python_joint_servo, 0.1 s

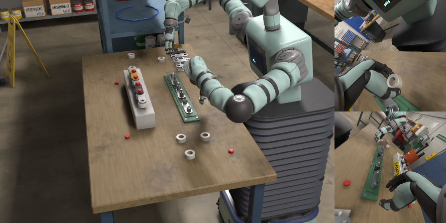R joints 62 110 -54 117 -64 60 116, 423 -332 131, 0 0 -100, 47 88 0, 31, tips 13 18 104, 20 61 105, 5 61 105. L joints 79 53 -60 119 129 -83 -14, 368 52 70, 3 7 -100, 46 89 8, 31, tips 12 -18 104, 20 -61 105, 5 -61 105. Torso joints 191. Base. Camera 771 1465 936, -15 -83 -53, -98 20 -4
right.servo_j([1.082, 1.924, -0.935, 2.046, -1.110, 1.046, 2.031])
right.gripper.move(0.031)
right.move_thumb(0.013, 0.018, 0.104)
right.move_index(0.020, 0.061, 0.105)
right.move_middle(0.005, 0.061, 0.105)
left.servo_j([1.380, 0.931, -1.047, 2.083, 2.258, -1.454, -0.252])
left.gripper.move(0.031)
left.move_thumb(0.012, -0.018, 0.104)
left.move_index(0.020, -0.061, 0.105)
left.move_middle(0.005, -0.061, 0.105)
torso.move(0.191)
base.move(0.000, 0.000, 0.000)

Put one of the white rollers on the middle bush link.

right.servo_j([1.082, 1.924, -0.935, 2.044, -1.107, 1.046, 2.028])
right.move_index(0.021, 0.061, 0.105)
right.move_middle(0.005, 0.062, 0.105)
left.servo_j([1.490, 0.753, -1.090, 1.925, 2.277, -1.508, -0.260])
left.gripper.move(0.016)
left.move_thumb(0.014, -0.034, 0.101)
left.move_index(0.019, -0.052, 0.104)
left.move_middle(0.005, -0.054, 0.103)
